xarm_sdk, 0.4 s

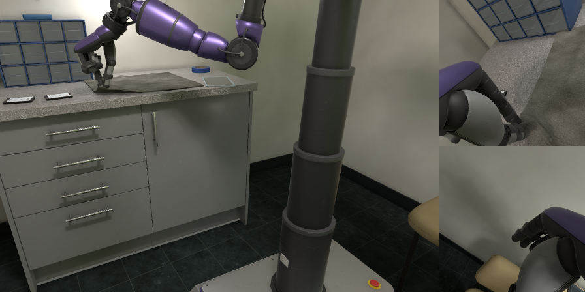R 658 82 1329, 0 0 -100, 100 0 0, 168, tips 26 -18 216, 37 182 218, 7 183 219, -22 184 213, -49 181 180. L -496 758 971, 0 4 -100, 79 -62 -3, 0, tips 26 -65 219, 29 -92 220, 11 -78 110, -17 -74 98, -39 -73 89. Camera -663 -636 1231, 43 82 -39, 89 -46 0
right.set_servo_cartesian([657.8, 82.0, 1328.6, 179.9, -0.1, 90.0])
right.set_gripper_position(850)
right.move_thumb(26.2, -18.5, 216.2)
right.move_index(36.9, 182.4, 218.3)
right.move_middle(6.9, 183.1, 219.3)
right.move_ring(-21.9, 183.8, 212.8)
right.move_little(-49.1, 180.7, 180.0)
left.set_servo_cartesian([-496.4, 757.6, 971.1, -178.3, -1.8, 51.8])
left.set_gripper_position(0)
left.move_thumb(26.5, -64.9, 218.9)
left.move_index(28.7, -91.9, 220.4)
left.move_middle(11.3, -78.5, 109.6)
left.move_ring(-17.5, -74.1, 98.2)
left.move_little(-38.6, -73.0, 89.0)

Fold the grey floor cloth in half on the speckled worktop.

right.set_servo_cartesian([658.0, 82.2, 1328.4, 180.0, 0.0, 90.0])
left.set_servo_cartesian([-488.7, 822.9, 1036.3, -177.4, -3.6, 59.3])
left.move_thumb(30.6, -104.9, 204.0)
left.move_index(35.8, -54.1, 204.1)
left.move_middle(11.4, -78.5, 109.5)
left.move_ring(-18.1, -75.1, 97.4)
left.move_little(-37.8, -72.8, 89.0)
